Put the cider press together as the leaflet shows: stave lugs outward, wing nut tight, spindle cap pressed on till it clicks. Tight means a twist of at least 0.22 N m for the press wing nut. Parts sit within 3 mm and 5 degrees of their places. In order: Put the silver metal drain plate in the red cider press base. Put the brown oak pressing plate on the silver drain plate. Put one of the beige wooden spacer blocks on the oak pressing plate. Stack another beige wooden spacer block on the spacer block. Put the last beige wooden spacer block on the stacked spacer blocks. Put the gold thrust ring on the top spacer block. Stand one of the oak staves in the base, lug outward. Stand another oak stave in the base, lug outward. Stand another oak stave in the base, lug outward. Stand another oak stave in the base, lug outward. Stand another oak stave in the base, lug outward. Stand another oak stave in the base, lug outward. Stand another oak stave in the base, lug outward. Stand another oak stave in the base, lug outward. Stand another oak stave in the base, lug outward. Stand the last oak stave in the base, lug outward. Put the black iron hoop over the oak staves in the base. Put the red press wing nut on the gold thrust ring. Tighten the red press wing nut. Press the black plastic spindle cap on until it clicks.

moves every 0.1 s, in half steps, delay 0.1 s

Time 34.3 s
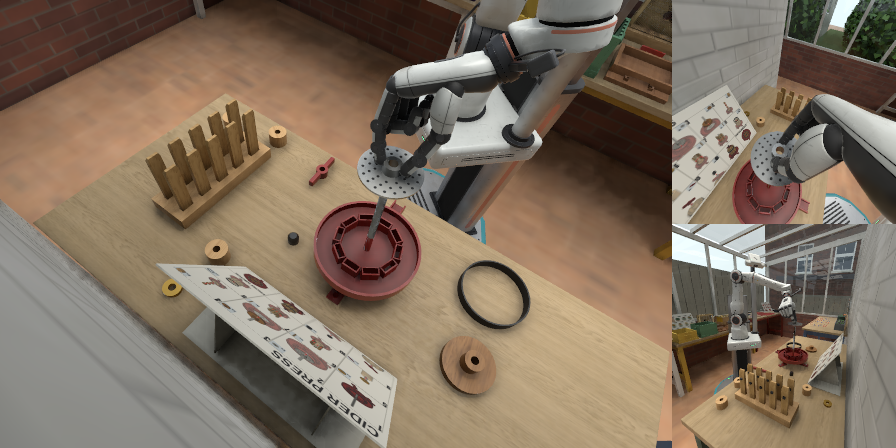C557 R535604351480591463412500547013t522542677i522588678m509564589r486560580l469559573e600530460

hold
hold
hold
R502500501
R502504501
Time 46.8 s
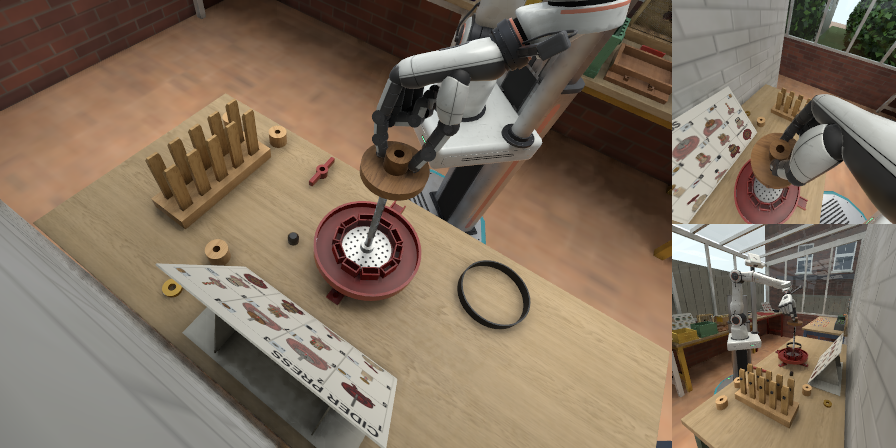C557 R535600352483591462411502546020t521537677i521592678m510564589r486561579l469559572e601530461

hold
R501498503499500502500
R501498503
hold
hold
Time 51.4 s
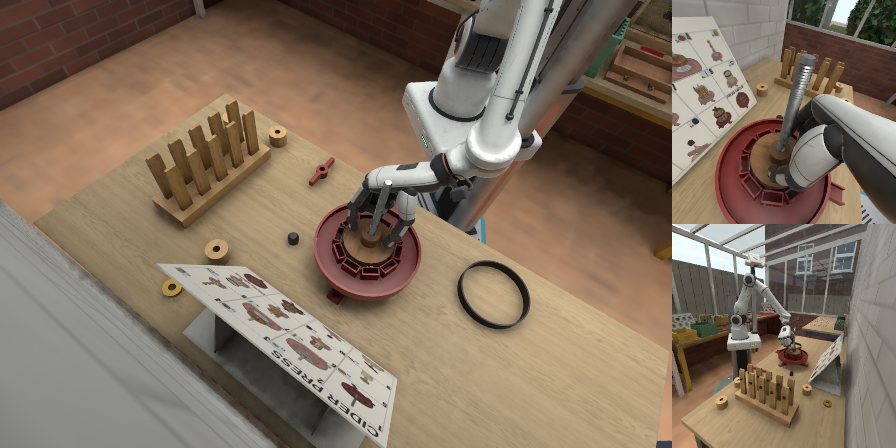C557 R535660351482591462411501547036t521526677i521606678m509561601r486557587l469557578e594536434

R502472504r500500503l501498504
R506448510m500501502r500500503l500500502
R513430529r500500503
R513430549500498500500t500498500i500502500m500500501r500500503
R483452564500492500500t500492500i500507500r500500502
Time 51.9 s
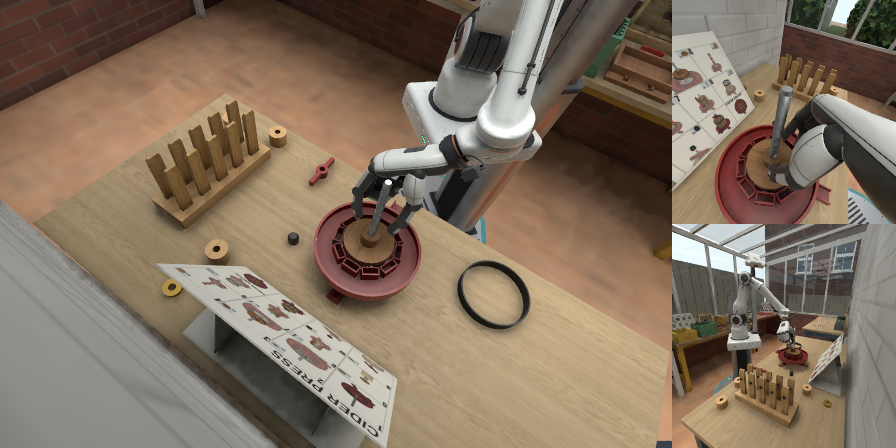C557 R537649355482591462411501546036t521527677i521607678m509562605r486557592l469555584e596533443

R446480568500486500500
R417502551501486498500
R402512529502490501500
R397518507502494501500
R397522494501496503500
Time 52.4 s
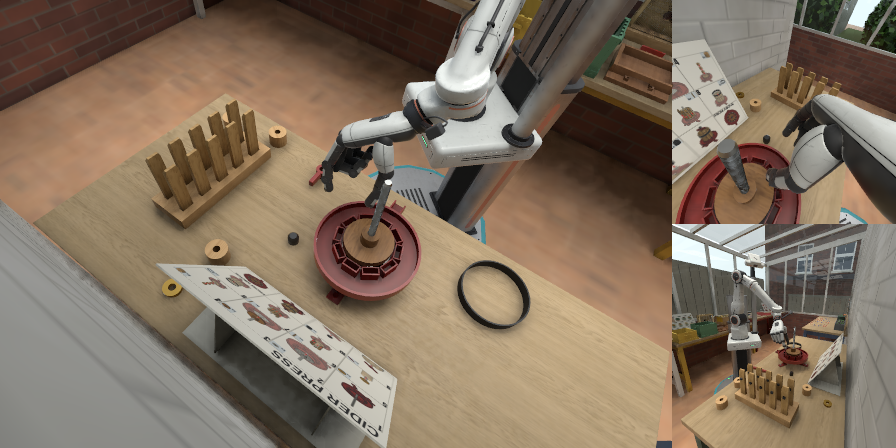C557 R519647368487591461407502536047t521519677i521614678m509562605r486557594l469556584e597531456

R397524486499496502500
R397524482
R399522478500500504500
R399522474500500504500
R400524472
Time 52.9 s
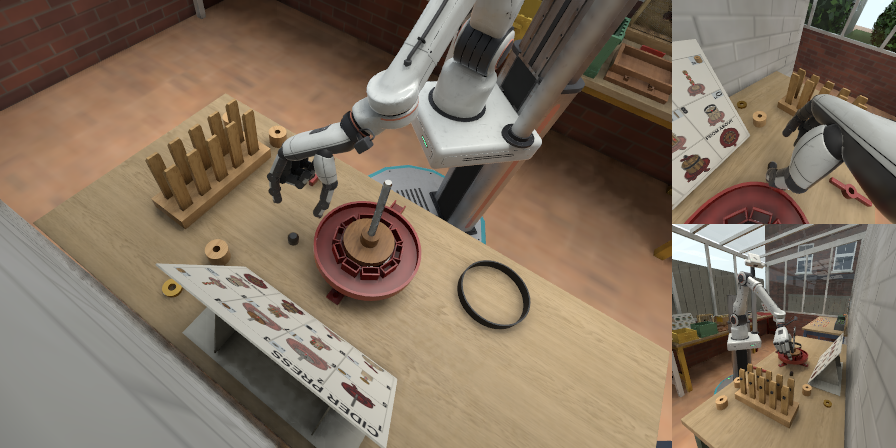C557 R491654363489591461405502533047t521519677i521614678m509562605r486557594l469556584e583535443

R400526472498500503500
R403528472
R401528471498498503500
R401532471
R408534472
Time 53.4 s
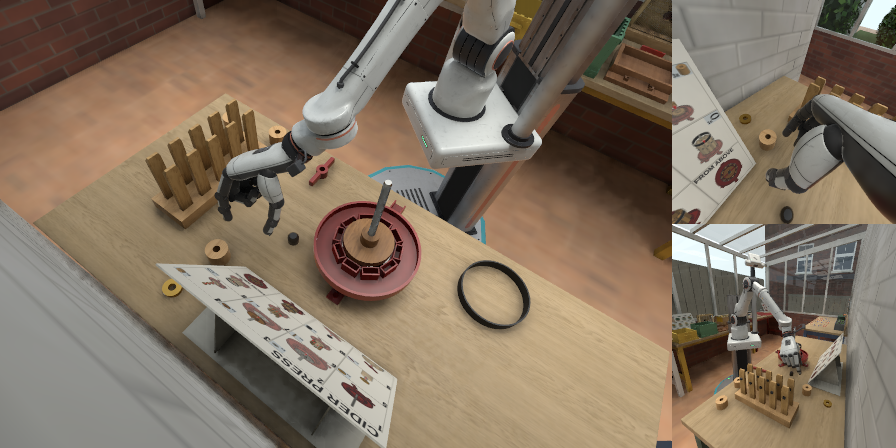C557 R464662355490591461405503531047t521519677i521614678m509562605r486557594l469556584e565546430

R418542473
R434546478498500503500
R463540488
R486530496
R498516499
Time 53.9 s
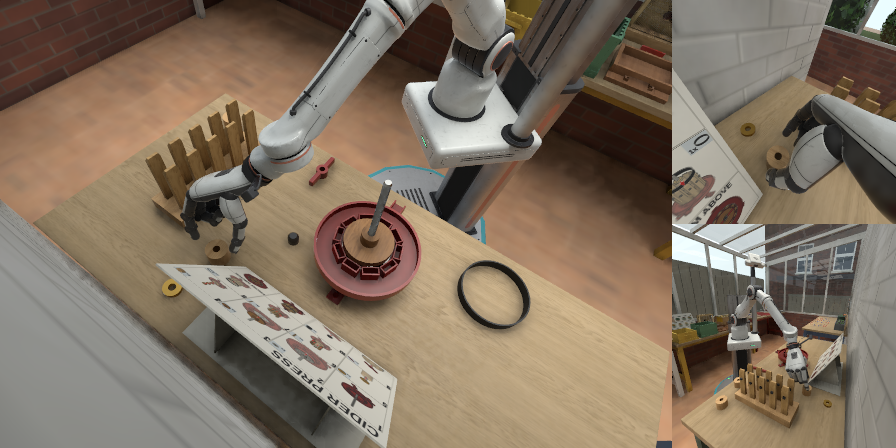C557 R448673349490591460405502530047t521519677i521614678m509562605r486557594l469556584e551560422

R502506501
hold
hold
hold
hold
hold
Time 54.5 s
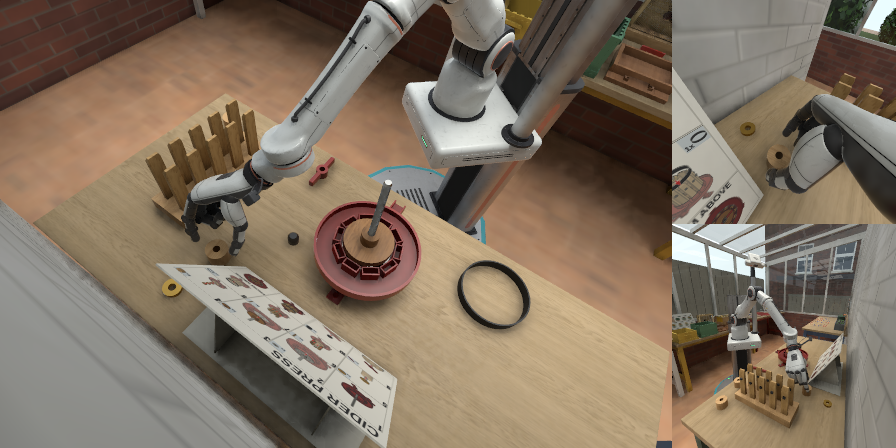C557 R448675349489591460405501530047t521519677i521614678m509562605r486557594l469556584e550561422

R503496502
hold
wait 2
R501514503
R502530504
R501538505
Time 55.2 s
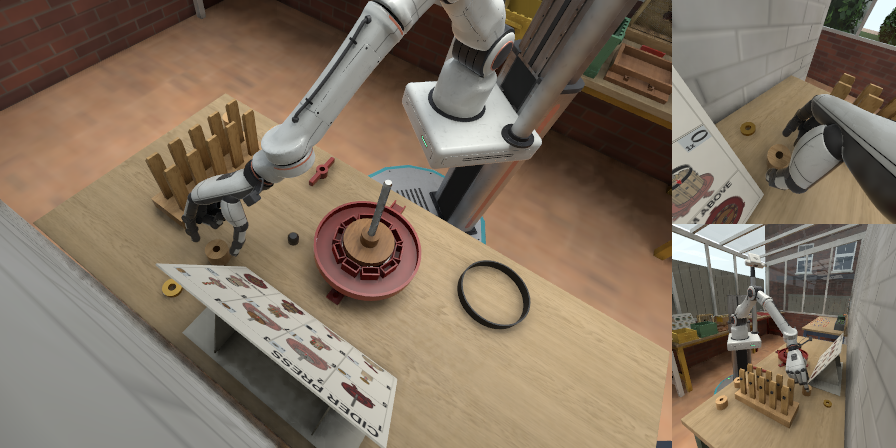C557 R448675349489591460405501530047t521519677i521614678m509562605r486557594l469556584e550562421

R501532505t500505500i500497500
R501522503t500508500i500495500
R501512503i500494500
R501504503t500504500i500494500
Rt500504500i500494500
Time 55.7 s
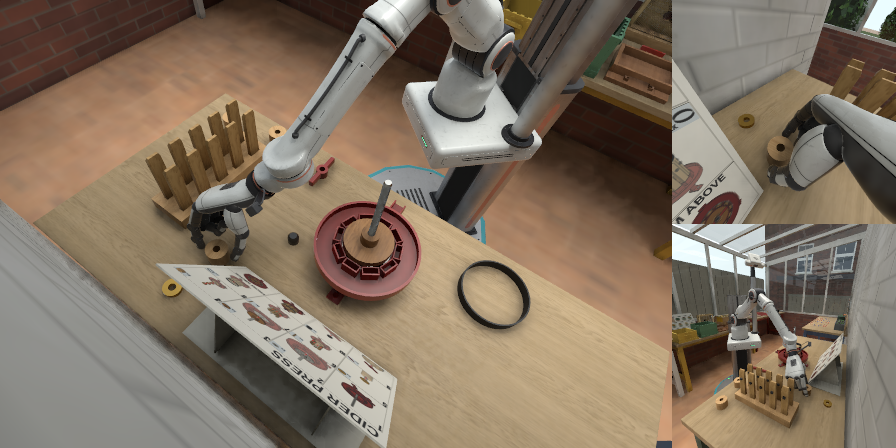C557 R448683350489591460405502530038t521526677i521609678m509562605r486557594l469556584e548565419

Ri500493500
R502498501t500504500i500493500
Rt500504500i500493499
Rt500504500i500493499
Rt500501500i500497500
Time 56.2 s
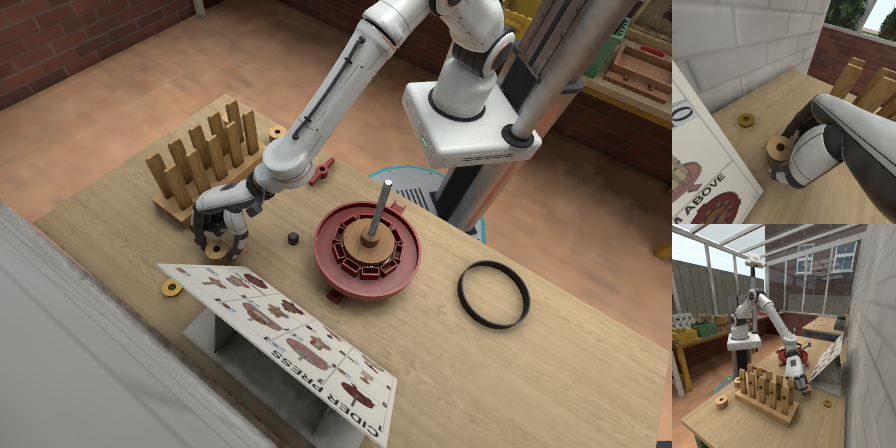C557 R448684350489591460405501530028t521531677i522599678m509562605r486557594l469556584e548566419

Rt500506499i500493499m500500498r500500498l501500499
Rt501512498i501487497m500499495r500500496l501501496
Rt501515497i502484496r500500496
Rm500500495r500500496l501501496
Rt501516497i502484497m500500495r500500496l501501497
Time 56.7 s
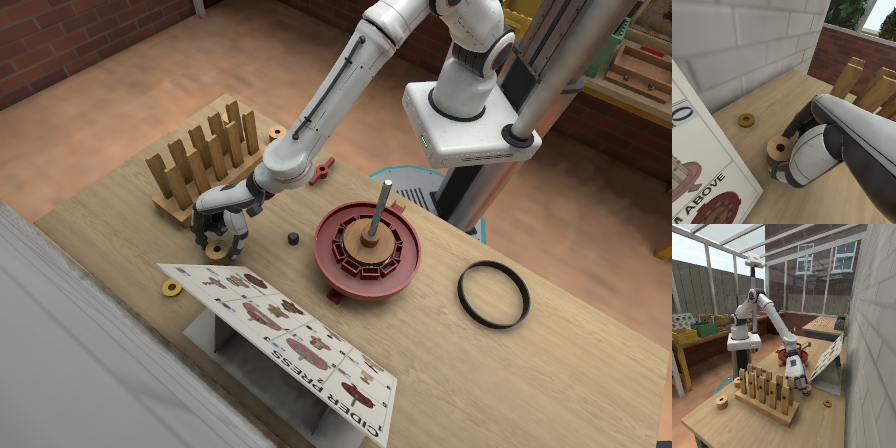C557 R448684350489591460405501530026t521532677i522597678m509561600r486557590l470557581e548566419

R502492504m500500496r500500496l501501497
R503470502m500500496r500501496l500501497
R508444502m500500496r500501496l500500497
R529422503m500500496r499501496l500501497
R549410503m500501497r499501497l500501497
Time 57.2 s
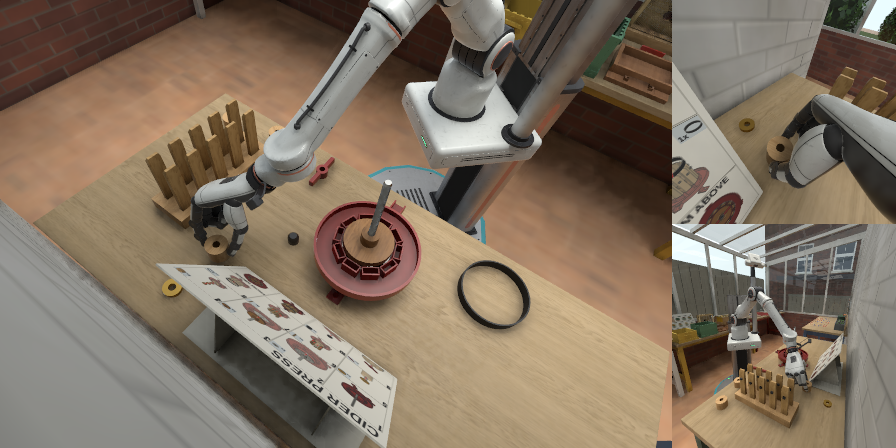C557 R449676350488591460405501531026t521532677i522597678m509561593r486558583l470558575e550562421

R564406500
R571410502m500502498r500502498l500501498
R574414504
R574416504
R574418504m500501499r499502499
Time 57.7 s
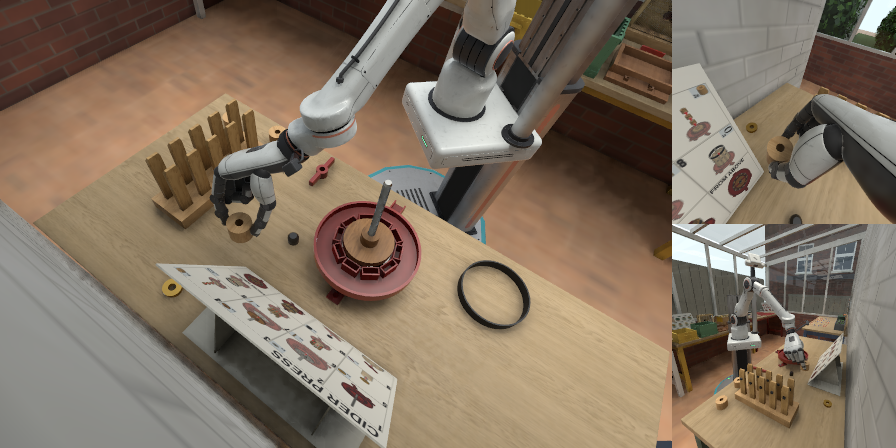C557 R467652350487591459405500531027t521532677i521597678m509563590r486560580l469560572e566546429

R577416503
R580416502
R581418503
R582422506
R582422506
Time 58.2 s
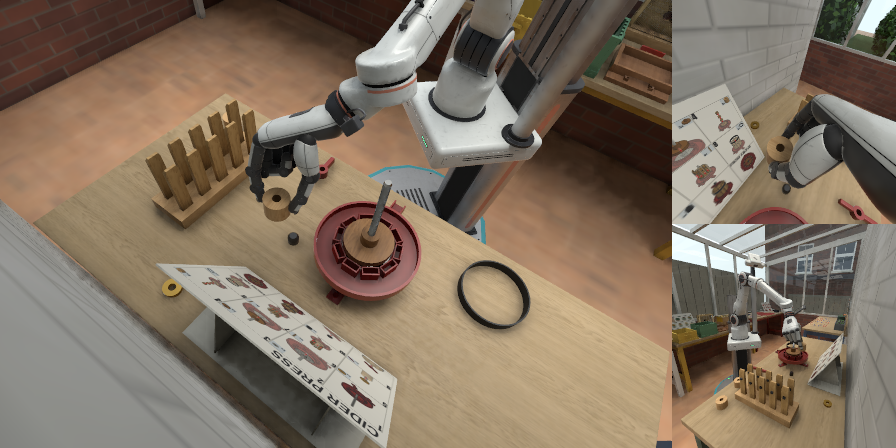C557 R487630351487591459405500531027t521532677i521597678m509564589r485561579l469560572e583536441

R583422504
R584424503
R587426502
R589432503
R593438503
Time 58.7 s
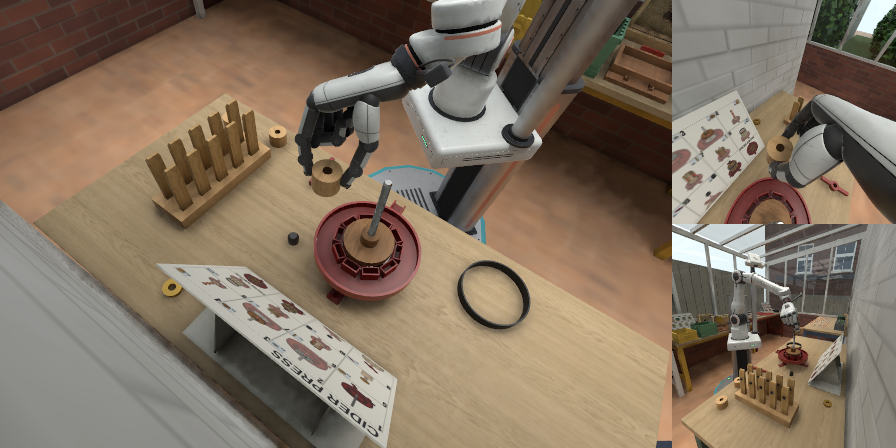C557 R510610351487590459405500531027t521532677i521597678m509564589r485561579l469560572e596531455

R596446502
R594470501
R585494501
R555516502
R522526501
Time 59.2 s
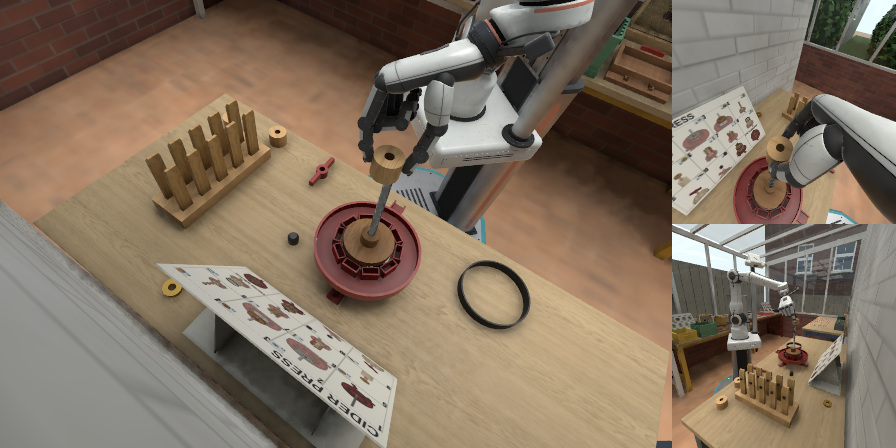C557 R533602352487591460405500531027t521532677i521597678m509564589r485561579l469560572e602530466

R502520501
hold
hold
R501498503501500498500
hold
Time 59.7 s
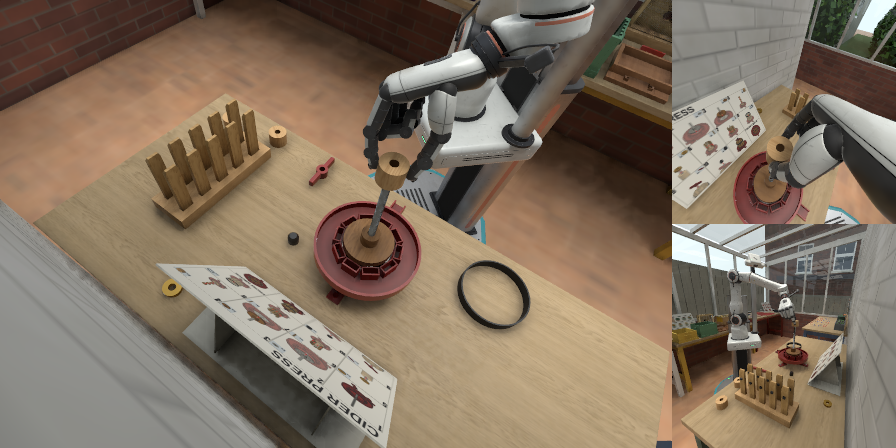C557 R535605352489591460405501531027t521532677i521597678m509564589r485561579l469560572e602530466

hold
hold
hold
R499498502
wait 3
R500502504
R501506505499500502500
R502506504
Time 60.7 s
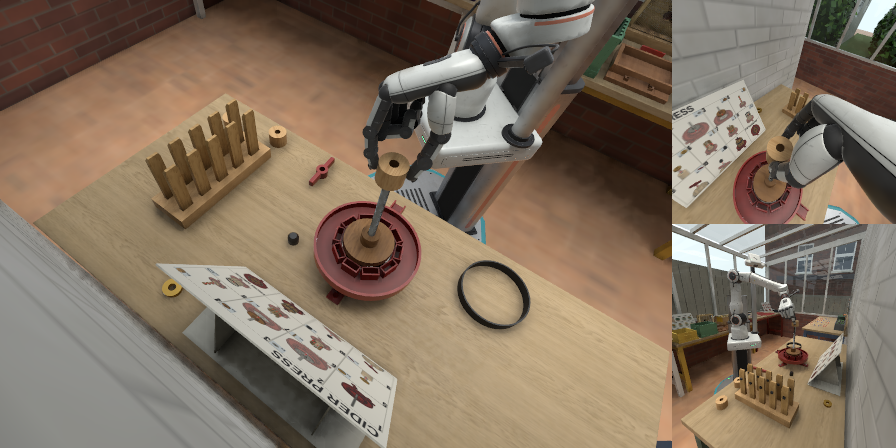C557 R534606352489591460405502531027t521532677i521597678m509564589r485561579l469560572e602530466

R502506501
R501508503498500499500
R501510503
R501508503
R501508503
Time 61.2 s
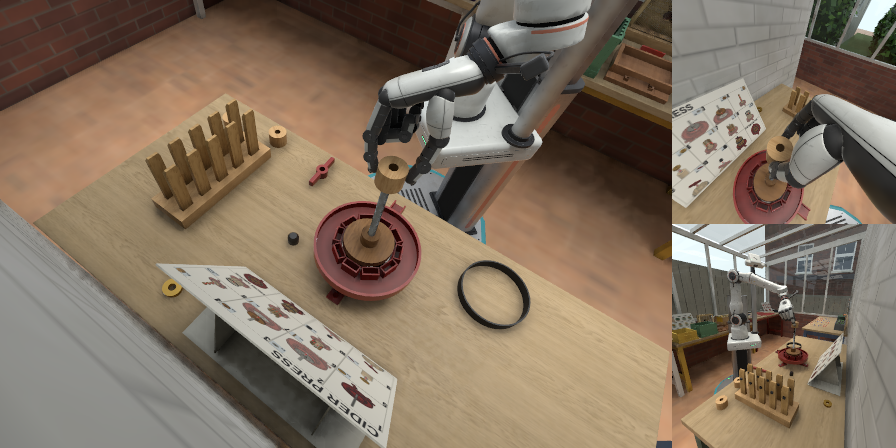C557 R535608352489591459405502531027t521532677i521597678m509564589r485561579l469560572e602530466

R501508503
R499508502
R499506502
hold
hold
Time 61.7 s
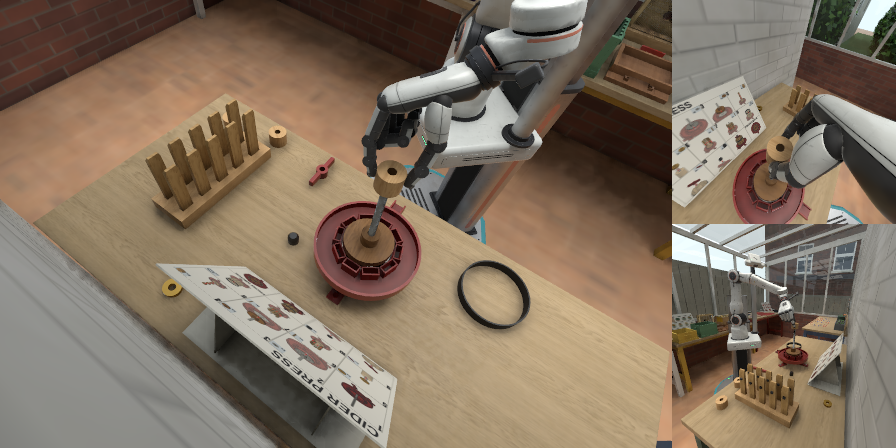C557 R535611352489591459405502531027t521532677i521597678m509564589r485561579l469560572e601530465

hold
R500530504
R500564504
R499584502
R499588502
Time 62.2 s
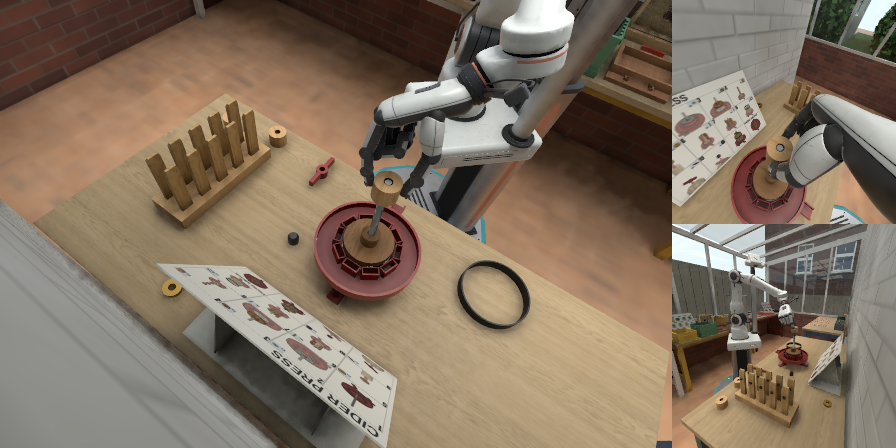C557 R535620352489591460405502531027t521532677i521597678m509564589r485561579l469560572e601530463

R501590503
R502592504
R502582504
R501570503
R501552503
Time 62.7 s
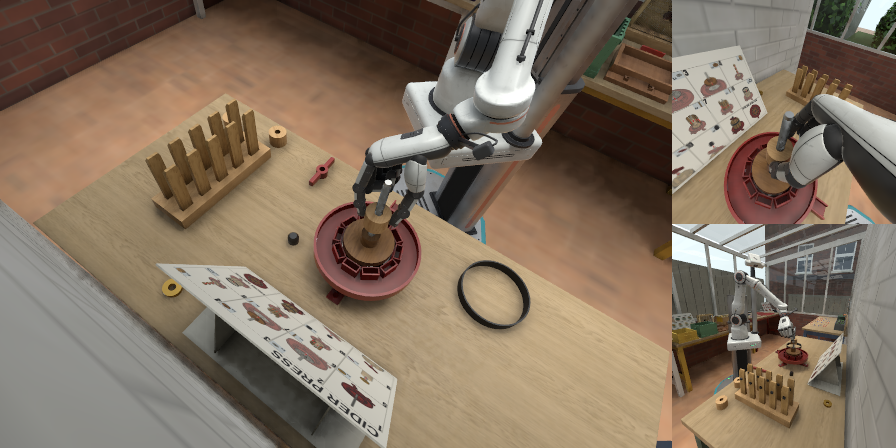C557 R535643352489591459405502531027t521532677i521597678m509564589r485561579l469560572e598531452

R501536503t500512497i501488497
R501522503t500504499i500496499
R499512502t500499500i500501500
Rt500499500
Rt500498500i500501500
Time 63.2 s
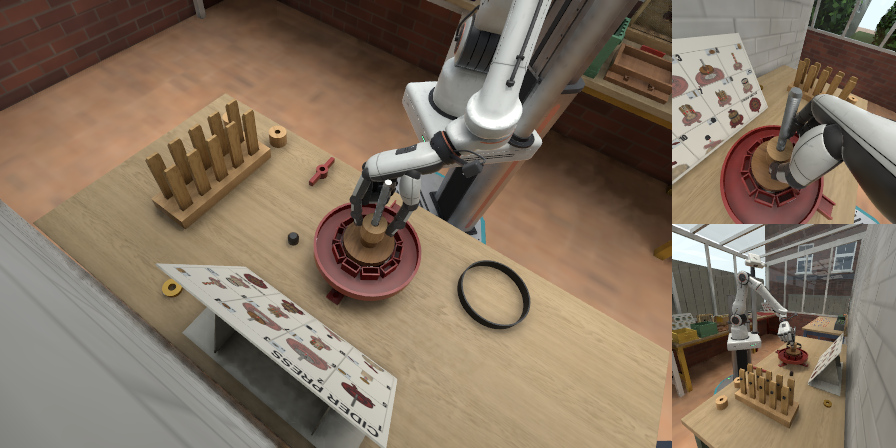C557 R535651352489591459405502531030t521530677i521599678m509564589r485561579l469560572e596533446

R501498503t500498500i500502500
Rt501495500i501507500m500499503r500499502l500499502
Rt501491500i501512500m500499508
Rt500493500i500510500m500499508r500497508l501497507
Rt500497500m500500509r500498506l502496506
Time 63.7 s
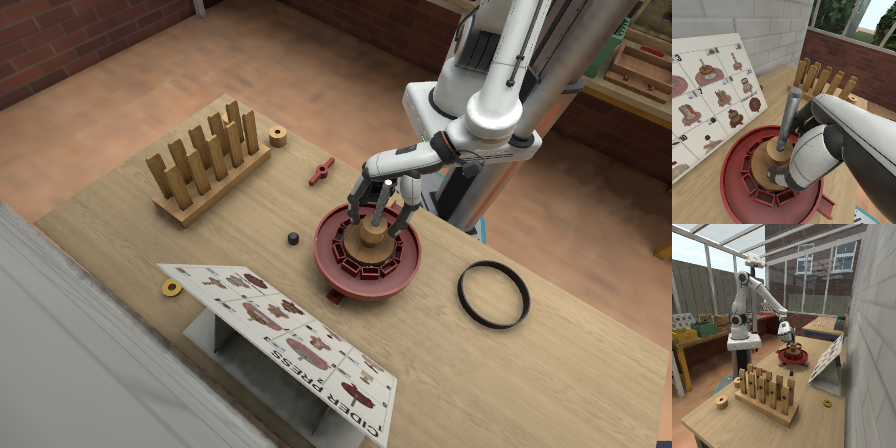C557 R535651352489591459405502531042t522523677i522609679m509563595r486560582l468559574e596533446

Ri500501499m500499508l501498507
R501494503m500499506r501498505l501499505
R502470508m500499504l500501504
R505444519r500500503l501500502
R505426540500498500500r499501502
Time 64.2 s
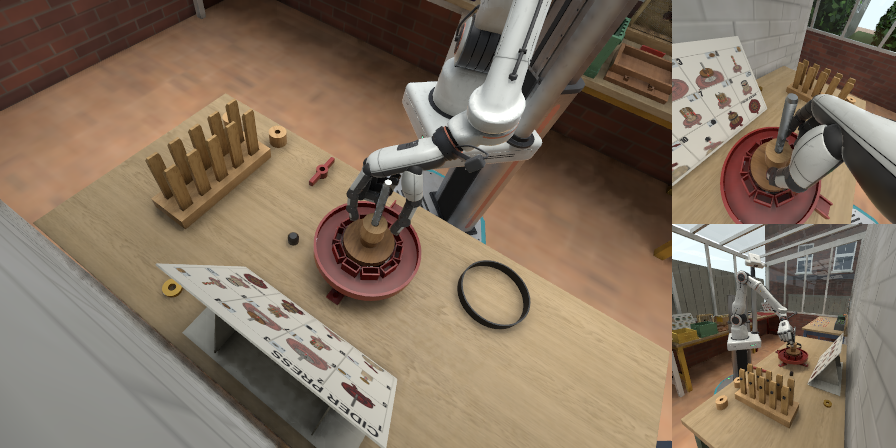C557 R535647353488591459405502531044t522521677i522611678m509562605r486556591l469556584e597532448

R499428562501496498500t500498500i500503500r499501502l500500501
R475448578500492493500
R451478589499490490500t500498500r500500501
R439496594499488490500l501500500
R438504596499488490500
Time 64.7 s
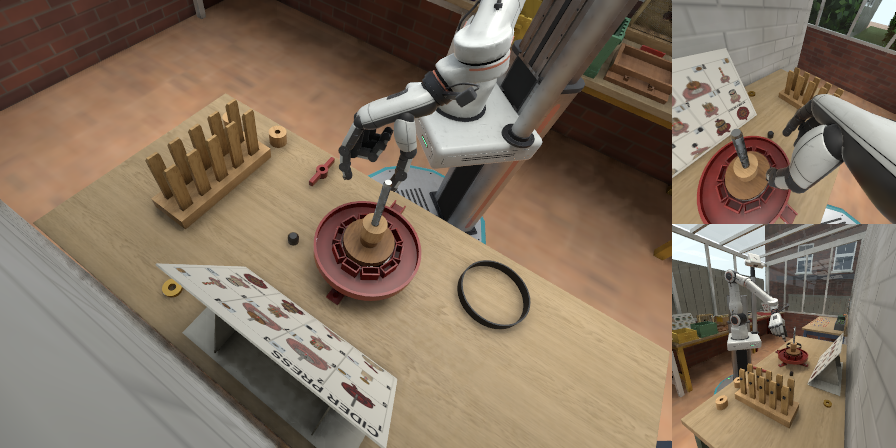C557 R529634372496591458403507524047t522519677i522614678m509562606r486557593l469556585e604530471

R441510590501488491500
R444514585501490494500
R449516577500492496500
R453518572502494497500
R456518567502494497500
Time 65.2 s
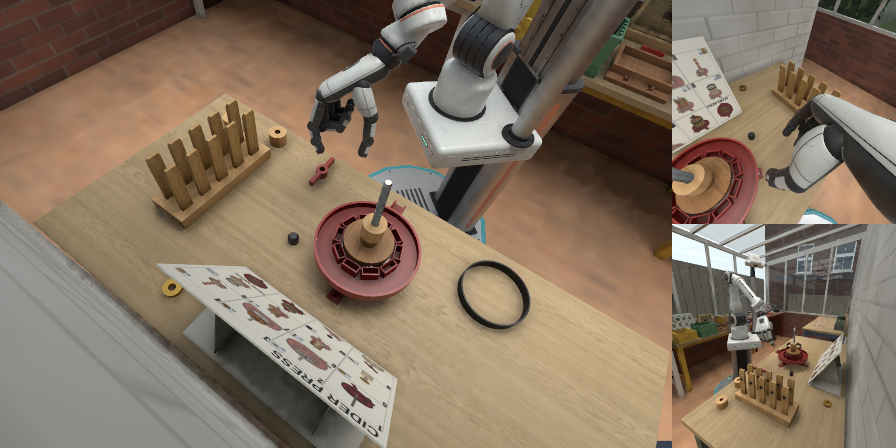C557 R514638394508590457402515513047t522519677i522614678m509562606r486557593l470556585e613531475

R456518567501494498500
R457518565502494501500
R459518562502494501500
R457522565502494501500
R457524565502494501500
